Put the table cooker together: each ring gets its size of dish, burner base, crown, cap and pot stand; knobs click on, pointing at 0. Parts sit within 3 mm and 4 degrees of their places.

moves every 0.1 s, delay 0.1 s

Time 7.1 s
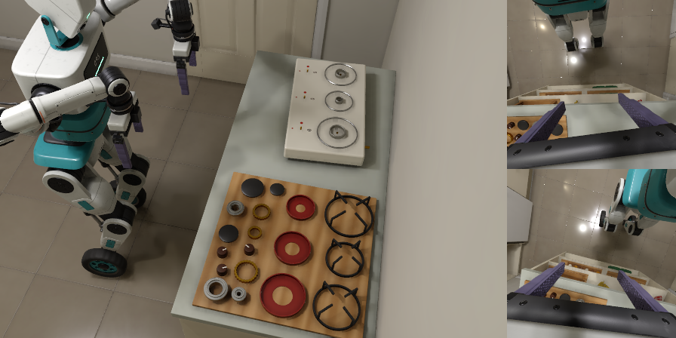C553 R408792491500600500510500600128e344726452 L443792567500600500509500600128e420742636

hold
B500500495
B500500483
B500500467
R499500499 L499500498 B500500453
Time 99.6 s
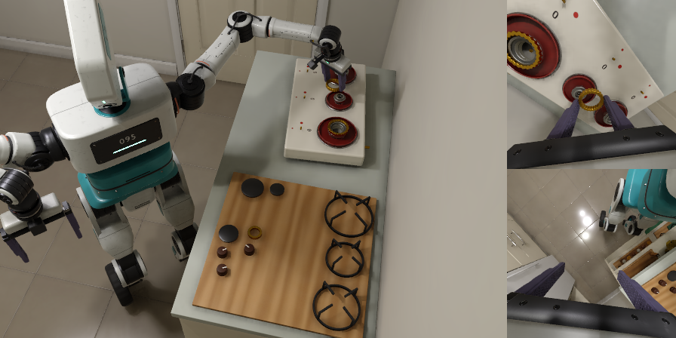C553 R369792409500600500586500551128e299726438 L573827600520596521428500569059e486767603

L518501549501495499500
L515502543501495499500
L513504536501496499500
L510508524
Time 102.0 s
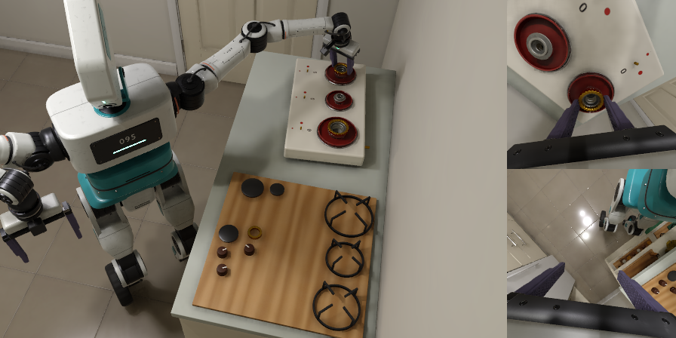C553 R369792409500600500586500551128e299726438 L583835629518596523421500561059e497772596

L500500500
hold
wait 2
L500490500
L499481497
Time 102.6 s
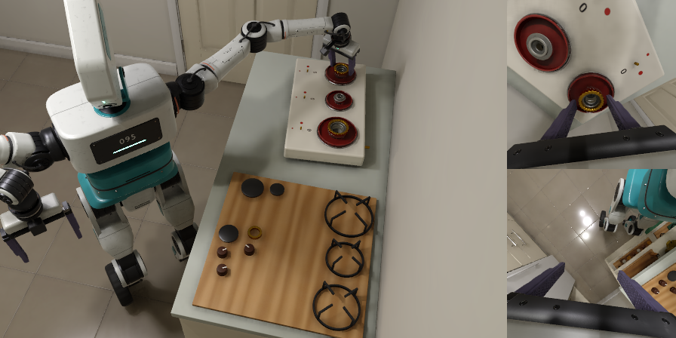C553 R369792409500600500586500551128e299726438 L583835629518596523421500561072e497772597

L493479487500502500500
L488482474499504500500e483494513
L482491462499507501500e476499516
L477499454499511502486
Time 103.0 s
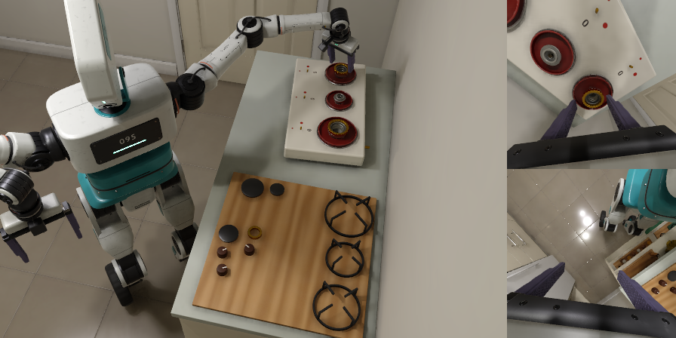C553 R369792409500600500586500551128e299726438 L580827623519596522423501564072e492769600

L475503450498513502500
L475504449497514502500
L475504449497514503500e486501507
L475504449497515504500e490503505
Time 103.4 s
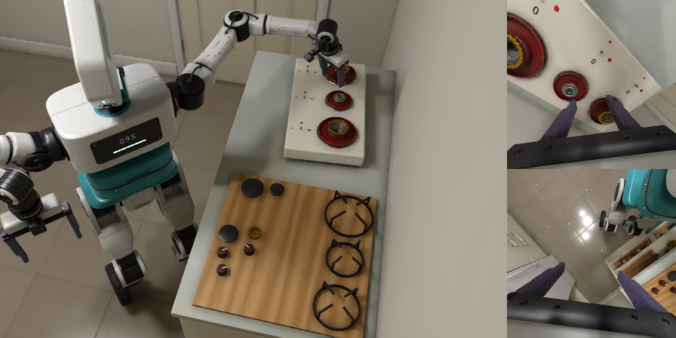C553 R369792409500600500586500551128e299726438 L570827602522596517436500577071e482768606

L476504448498516503500e494503503
L475504448498516503500e496502502
L475503449498517504500e501503500
L476503449498517504500
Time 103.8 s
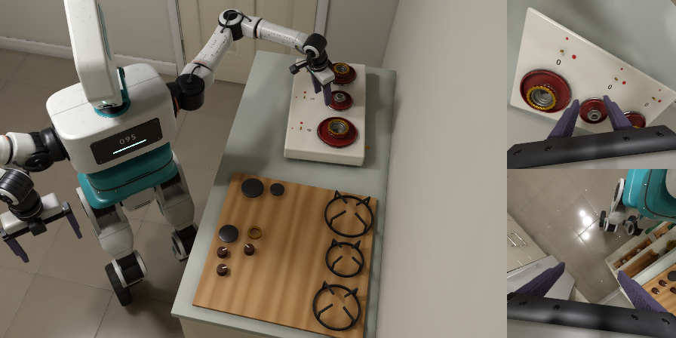C553 R369792409500600500586500551128e299726438 L560828582521597511453500588058e478769608

L476504448498517504500
L475503449498518504500
L475503449499518504500e515503493
L476504449499518504500e520505490
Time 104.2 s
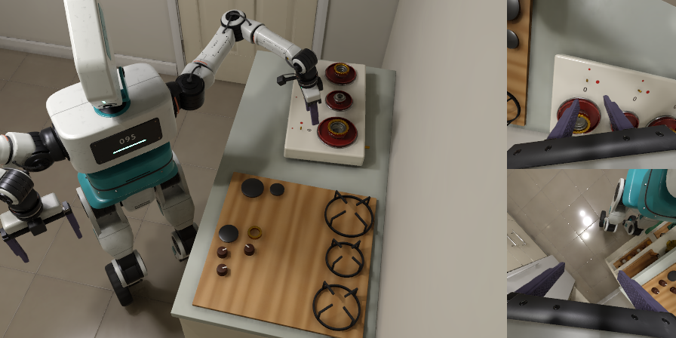C553 R369792409500600500586500551128e299726438 L548829557518598504480500598058e481769606

L476506449499518503500e522505488
L476508451499517503500e525504484
L476509451500517504500e528504482
L477509451500517504500e531505477
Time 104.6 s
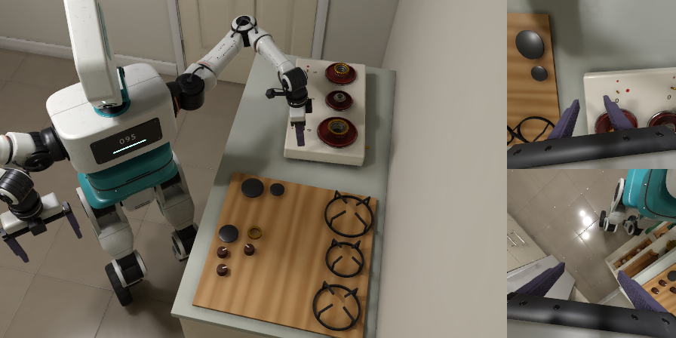C553 R369792409500600500586500551128e299726438 L537832535514599499507500600058e491770601

L477510451500517503500e532507473
L476510451500517503500
L476509451500516503500
L477509451500516503500
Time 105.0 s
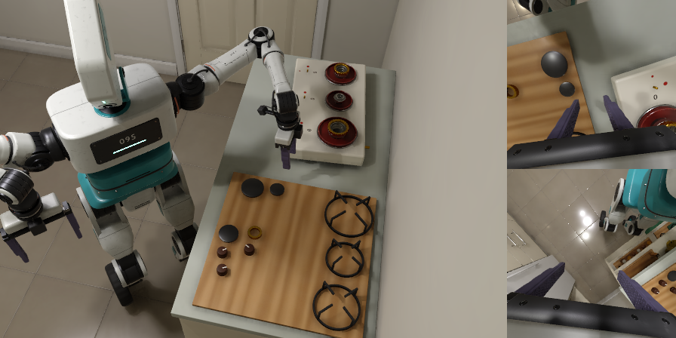C553 R369792409500600500586500551128e299726438 L526836513508600497533500594058e505773588

L477509451501516502500
L477509452501515502500
L477509452500514502500
L477510452501513502500
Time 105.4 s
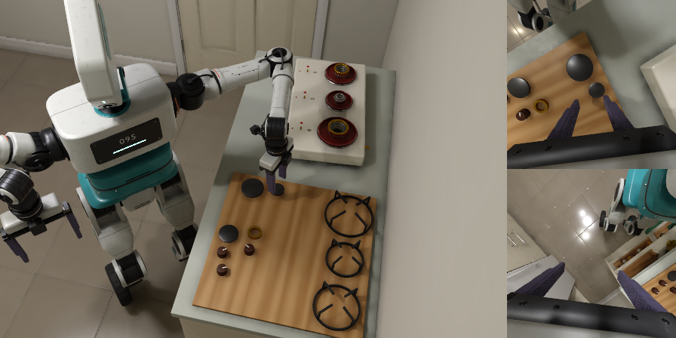C553 R369792409500600500586500551128e299726438 L516840491504600498555499584058e519778568

L476510452501513502500
L477509452501513502500e508510445
L480508458500511501500e503506451
L483507464500508501500
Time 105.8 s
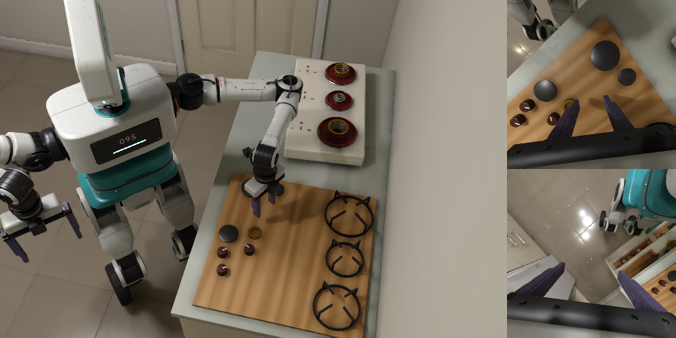C553 R369792409500600500586500551128e299726438 L505844470501600500571499571058e525784542

L487505473500505501500
L491503481
L495502490
hold
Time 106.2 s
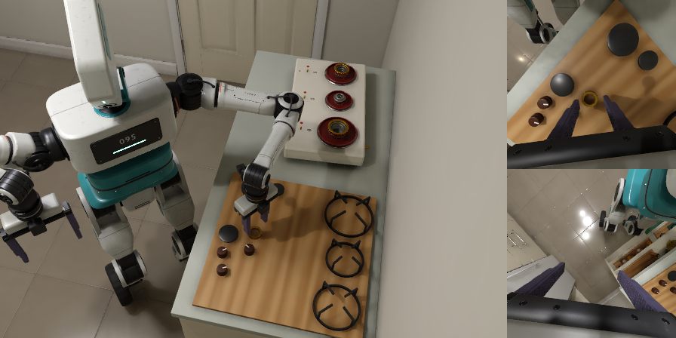C553 R369792409500600500586500551128e299726438 L500847458500600501576500565058e524787528

L500500500
hold
L500501500
L500507500499501500500
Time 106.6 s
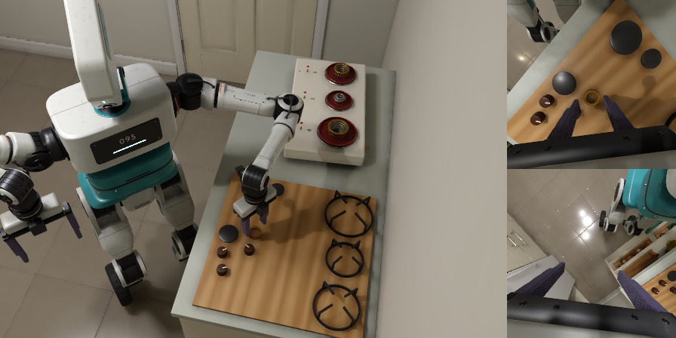C553 R369792409500600500586500551128e299726438 L499847457500600500576500565058e524787527

L501514500
L501516500
L500515500
L500512500
